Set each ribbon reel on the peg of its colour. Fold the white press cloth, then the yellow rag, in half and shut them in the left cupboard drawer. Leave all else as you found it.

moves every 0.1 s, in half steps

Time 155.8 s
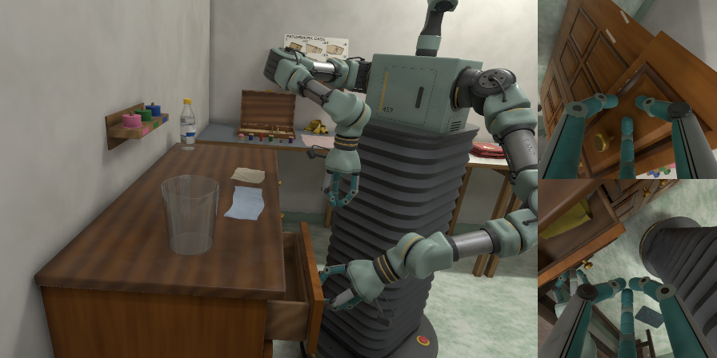C521 R554593456500600500586500551006t500489647i510505647m491505647e511511507 L540636408426566513468482407031t500522646i521488646m479488646e649570407

L383494504
L404494503t500506502
L426494503
L446494503
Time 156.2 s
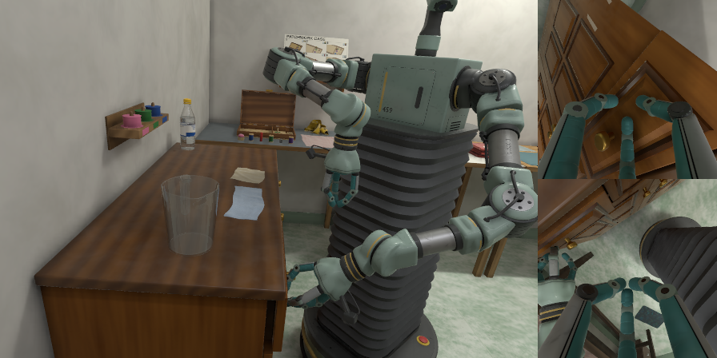C521 R554593456500600500586500551006t500489647i510505647m491505647e511511507 L524636408426566513468482407032t500523647i521488646m479488646e633571411

L466494503t500506502
hold
L492494503
Lt500507502
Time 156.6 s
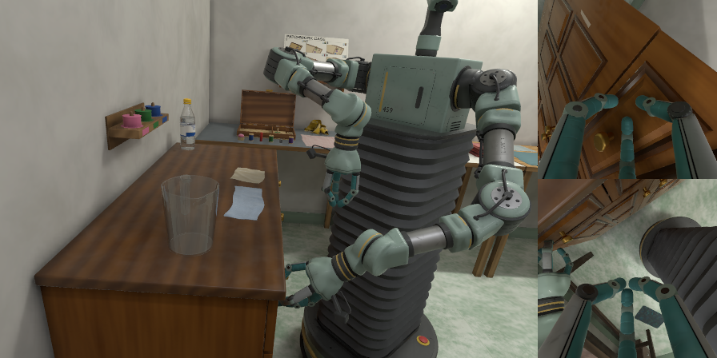C521 R554593456500600500586500551006t500489647i510505647m491505647e511511507 L520636408426566513468482407031t500522646i521488646m479488646e629571412

Lt500508502
hold
Rt500492500i507504500m493504500 L501494504t500518502i507496500m492496501
Rt500483500i514508500m486509500 L518492504t500527501i512493500m485492500
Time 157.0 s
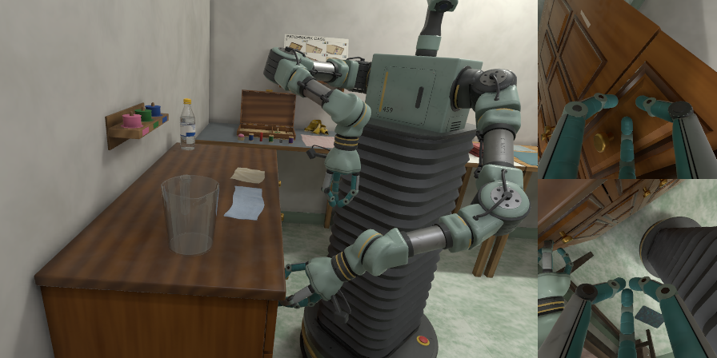C521 R554593456500600500586500551009t500487647i511506647m489506646e511511507 L520636408426566513468482407033t500523645i522487646m479487646e629571412

Rt500480500i520512500m480512500 L541486504t500528501m483491500
Rt500481500i518510500m482510500 L565478503t500523500m489495500
L583472504t500510500m498499500
Ri505503500 L593466506t500492500m503501500
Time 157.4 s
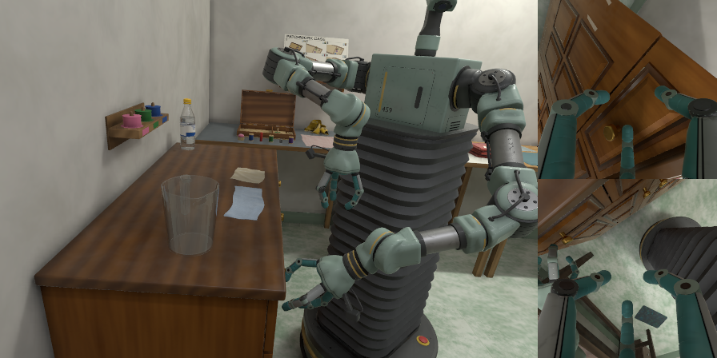C521 R553594456500600500586500551056t500464647i531518647m469518647e511511507 L528634408426566513468481407072t500552646i532482646m464479646e638570408

L585462506t500487500
L571466506t500489500m502501500
L548476506t500494500
L527484504e521486490
